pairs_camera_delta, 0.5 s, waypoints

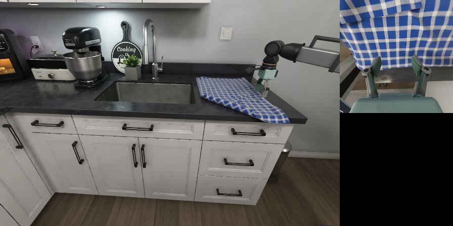R 497 -113 870, -1 86 51, 6 -50 86, 75. Base. Camera 1314, 1 -87 -50

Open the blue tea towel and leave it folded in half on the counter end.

position x=+10 y=-51 z=+135 rotation rx=-0.5 ry=+0.1 rz=-0.1 | base forward=+0 left=+0 turn_left=+0.0
